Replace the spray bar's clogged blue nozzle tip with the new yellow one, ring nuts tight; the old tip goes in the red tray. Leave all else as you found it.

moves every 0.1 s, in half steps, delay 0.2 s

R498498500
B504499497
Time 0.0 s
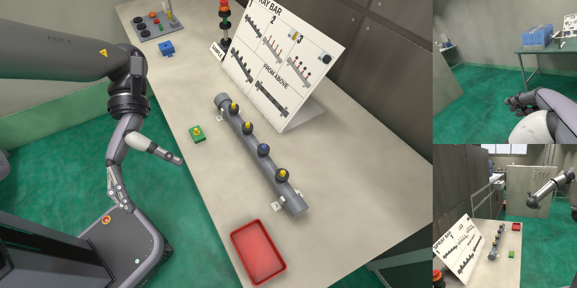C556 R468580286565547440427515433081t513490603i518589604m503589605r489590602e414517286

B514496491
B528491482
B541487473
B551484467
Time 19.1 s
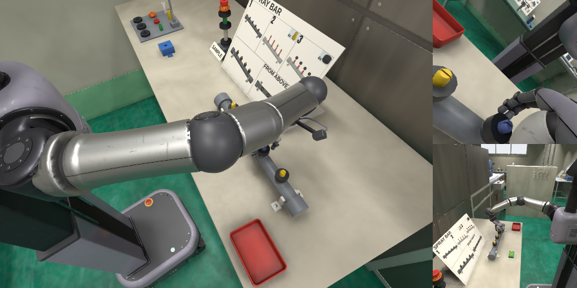C556 R521638335501600500400501499044t513511605i520568606m506568605r492534555e491570294

R498498500500648500500
R496498499500648500500t500505500i500495500m500495500
R496498499502650500500
R495494503504626499500t500505500i500495500m500495500
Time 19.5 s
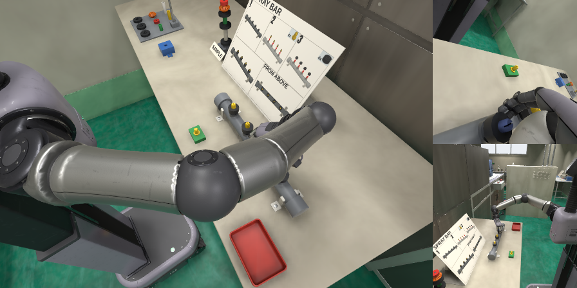C556 R521638334500600499432501573042t513512605i520567606m506567605r492534555e488568275

R493492505504582499500t500504500i500494500m500495500
R495492505502542498500t500504500i500499500m499500500
R497496504502518500500t500504500
R498498502500484500500t500501500i500498500m500498500
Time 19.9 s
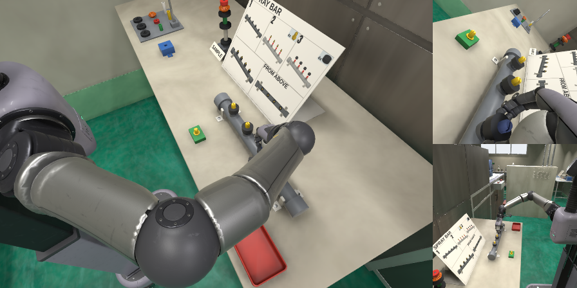C556 R521637335500600500481500598032t513517605i520562606m506562606r492534555e482565262

R498500502500434500500t501511497i499492498m500493498r500500499
R497500504498390500500t502521494i499487497m500488496r500500497
R499500504500362500500t502527490i498484496m500486495
R497498504500354502500r500500498
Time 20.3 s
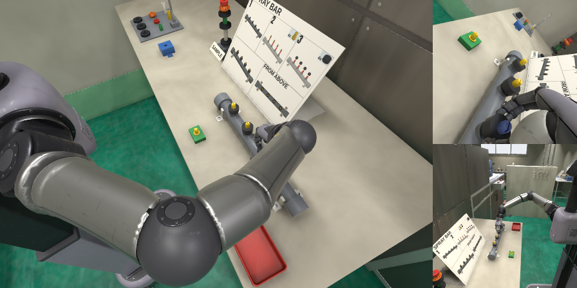C556 R521637335501600499457501590028t514520604i520560605m505560605r492534554e485566267

R497498504502350502500i498485496m500487496r500500498
R497498504500350502500r500500498
R495498503500350502500t500526491r500500498
R495498503498350502500
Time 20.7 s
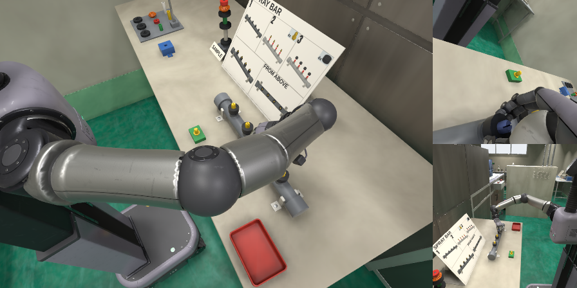C556 R521637335501600500405501530026t515520604i520559605m506560605r492534551e490569287

R495498503498350500500r500500498
R495498503498350500500
R495498503498350500500
R496498501498350500500t499527490r500501498
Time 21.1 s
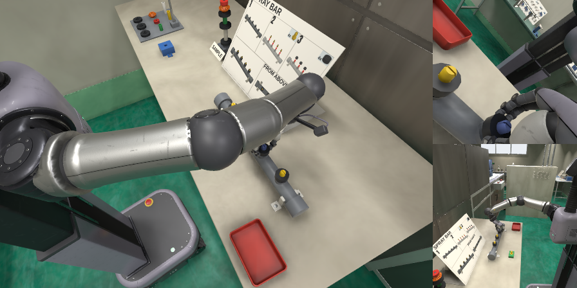C556 R521637335500600501413501450026t515520604i520559605m506559605r492534549e491569300

R496498501498348500500
R496498501498348500500
R496500501498348500500
R496500501500350500500t498527490r500501500
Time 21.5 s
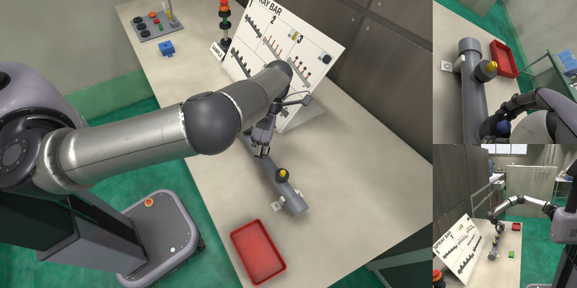C556 R521637335500600500479500402026t515520604i520559605m506559605r492535547e490563301

R496500501500350500500
R496500499500350500500
R496500499500348500500
R496500499500348500500
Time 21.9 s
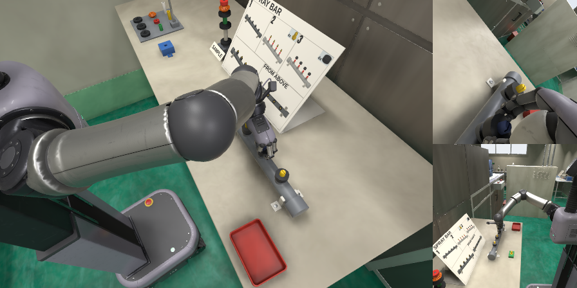C556 R521637335500600500558500419026t513520604i520559605m506559605r492536547e488556292

R496500499500348500500e472502374
R496500499500350500500
R496500497502350500500
R496500497502372500500t499514496i499493498m500493498
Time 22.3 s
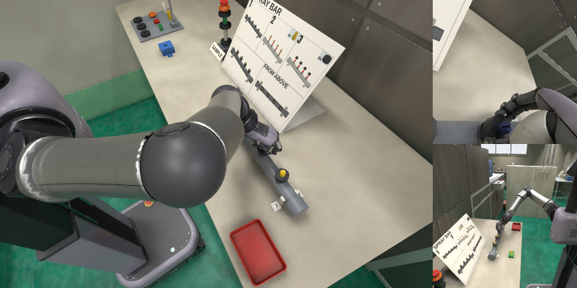C556 R521637335500600499599500489026t513520604i520558605m506559605r492536547e484555274

R496500499502414498500t499500500i499500500m500499500
R496500499502456498500t499499500i500501500m500501500
Rt499498500i500502500m500503500
Rt499497500i500503500m500504500
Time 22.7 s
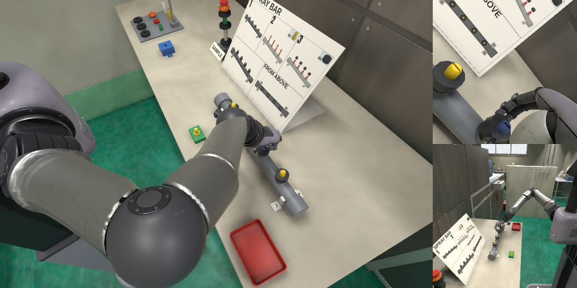C556 R521637335500600499590500544030t514518604i520560605m506560605r492536547e480557261

Rt499492500i500507500m500508500r500499502
Ri499508500m500506500r500499504
Rt499496500i500504500m500503500r500498505
Ri500501500r500499505
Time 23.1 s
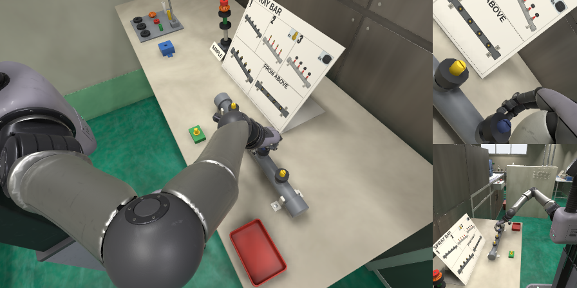C556 R521637335500600500589500546043t513512605i520567605m506568605r492535549e479557261

Rr500499504
R500498502500524500500
R500500502500568500500e521494546
R500500502500610500500
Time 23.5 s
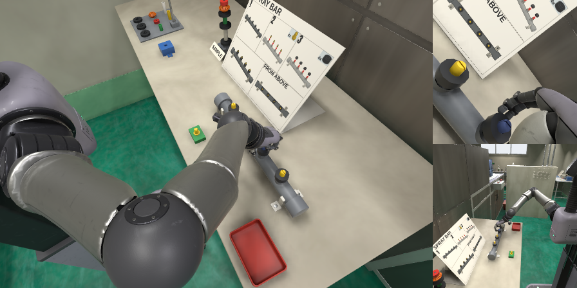C556 R521637335500600500590500544045t512510604i520568605m506568605r492533555e479557261

R497498504500636500500
R497498504498646498500
R497498504498648498500e532500622
R498498502498648498500
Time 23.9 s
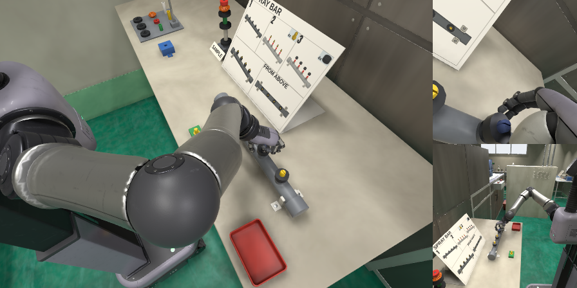C556 R521637335499600501598501479045t512510604i520568605m506568605r492533555e485554276

R497498504498648498500
R496498501498648500500
R495498503500648500500
R495498503500648500500
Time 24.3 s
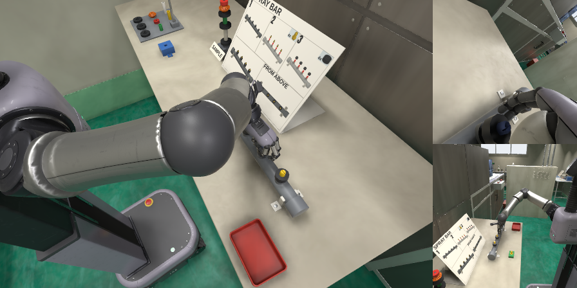C556 R521637335500600500550500413045t512510604i520568605m506568605r492533555e488557293

R496498501500648500500
R496498501500648500500
R496498501500648500500
R498498502500648500500
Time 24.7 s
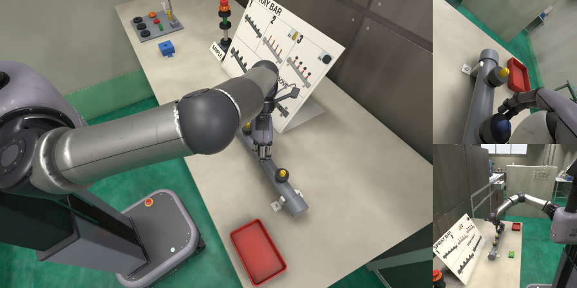C556 R521637335500600500469500405045t512510604i520568605m506568605r492533555e490564302

R498498502500648500500
R498498500500648500500
R498498500500648500500
R498498500500648500500
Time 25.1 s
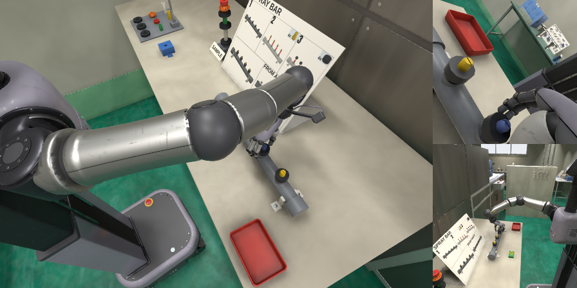C556 R521637335500600500409501459045t512510604i520568605m506568605r492533555e491570300

R498498500500648500500
R498496500500648500500
R498496500500648500500
R496496499502648500500t500505500i500495500m500495500
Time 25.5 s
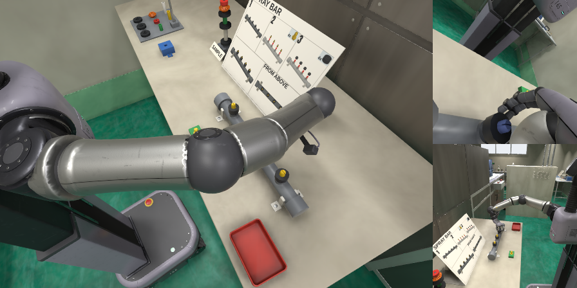C556 R521637335501600499408501539045t512510604i520568605m506568605r492533555e490569285

R496498501502648500500
R494496501504624501500t500505500i500495500m500495500
R495494503504582499500t500504500i500495500m500495500
R495494503502542498500t500504500i500494500m500495500
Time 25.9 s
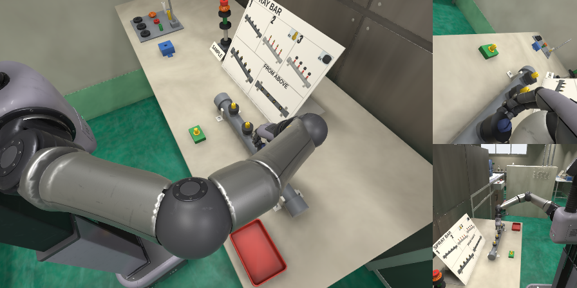C556 R521637335500600499465501594036t513515605i520563605m506563605r492533555e484566266

R497496504500518500500t500504500i500494500m499500500
R500498502500484500500t500500499i500499500m499499500
R500498500500434500500t501511498i499495499m500494498
R498500502500390500500t502521494i498489497m500489496r500500498
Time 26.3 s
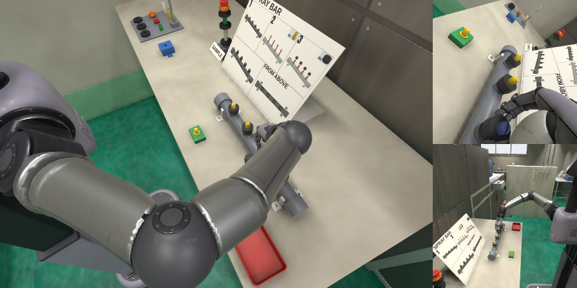C556 R521637335500600500482500598031t512517605i521560606m505562606r492533555e482565262

R498500502500362502500t502527491i498484495m500485494
R497498504500354502500r500500497
R497498504500350502500t502526491i498483495
R497498504500350502500r500500498
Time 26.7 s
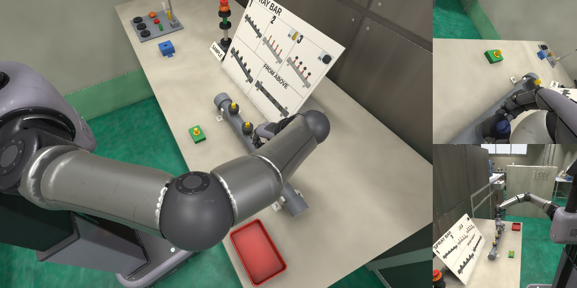C556 R521637335501600499425501566027t513520604i521559605m506560605r492533553e488568277

R497498504500350502500t501526491r500500498
R497498504500350502500
R498498502500350500500r500500498
R498498502498350500500
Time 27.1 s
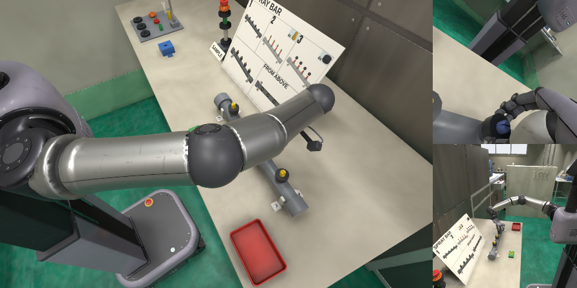C556 R521637335500600500401500489027t514520604i521559605m505559605r492533550e491570295

R498498502498350500500
R498500502498350500500m499487496r500501499
R498498502498350500500
R498498502498350500500
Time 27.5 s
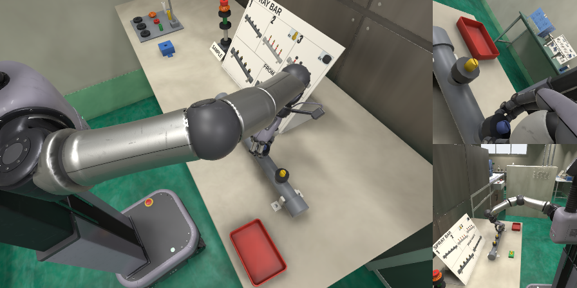C556 R521637335500600500442500419027t514520604i521559605m505559605r492534549e490567302

R498500502498348500500
R498500502500348500500t500526491r500501499
R496500501500348500500
R496500501500350500500
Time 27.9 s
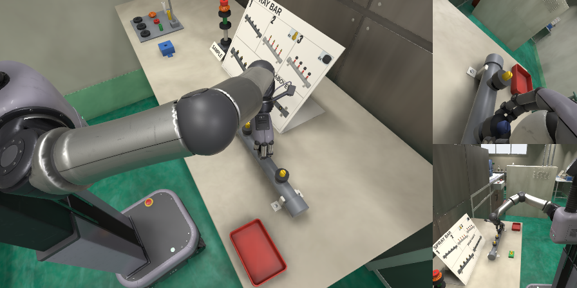C556 R521637335500600500522500402026t514520604i520559605m504559605r492535548e489559297

R496500501500352500500e483478398
R496500501500352500500
R496500499500350500500
R496500499500350500500
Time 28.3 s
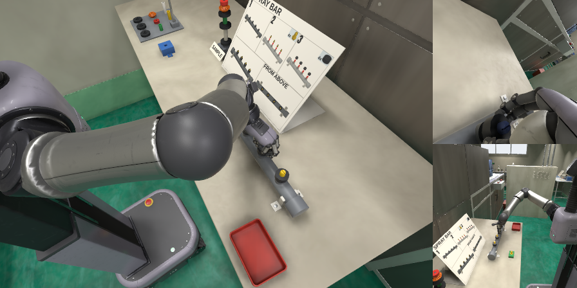C556 R521636335500600500587500450026t513520604i521558605m504559605r492535547e487555283

R496500499500350500500e458526374
R496500499500374500500t499514496i499493498m500493498
R498500500500416498500t500499500i499500500m500499500
Rt500498500i500501500m500501500
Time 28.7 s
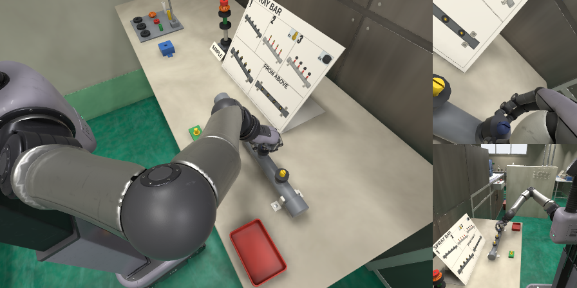C556 R521636335500600500596501530027t514520604i521559605m504559605r492535547e481557264

Rt500497500i500502500m500502500
Rt499497500i500503500m500504500
Rt499493500i500507500m500508500r500499502
Rm501506500r500499504
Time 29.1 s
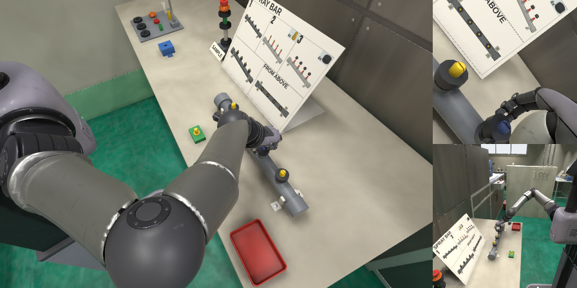C556 R521637335501600500589500546033t514516604i521562605m504562605r492535547e479558260

Rt499496500r500499505
R498498502500508500500i499501500r500499505
R498498502500546500500r500500504
R498500502500590500500
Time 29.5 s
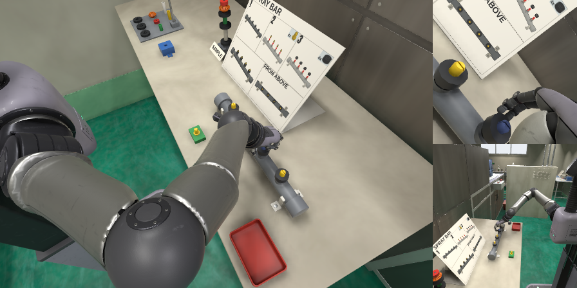C556 R521637335500600500589500546044t513511604i520567605m505568606r492534553e479558260

R499498504500626500500
R499498504500642498500r500500501e539486615
R497498504500646498500
R498500502498648498500
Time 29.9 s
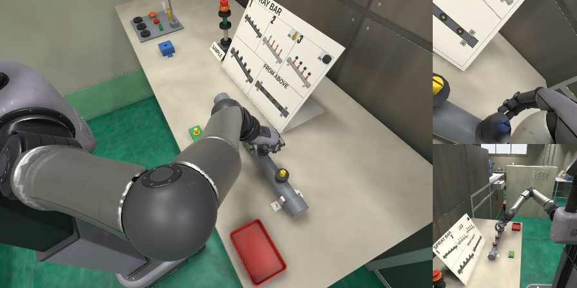C556 R521637335499600500599501489045t513510604i520567606m505568606r492534555e484555273

R496498501498648498500
R495498503498648500500
R495498503500648500500
R495498503500648500500
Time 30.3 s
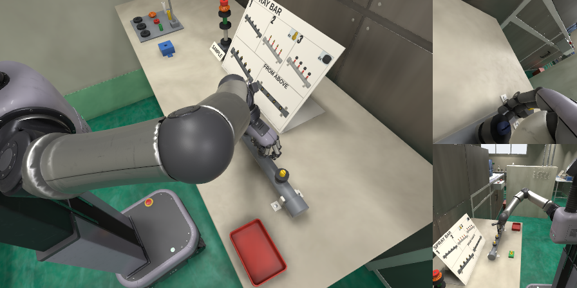C556 R521637335500600500559500419045t513510604i520567606m505568606r492534556e488557291

R496498501500648498500
R496498501500648500500
R498498502500648500500
R498498502500648500500
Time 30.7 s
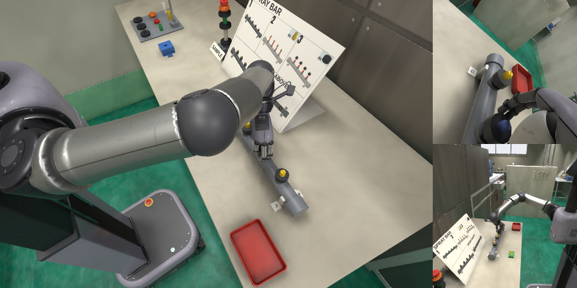C556 R521637335500600500480500402045t513510604i520567606m505568606r492534556e490563301

R498498502500648500500
R498498500500648500500
R498498500500648500500
R498498500500648500500
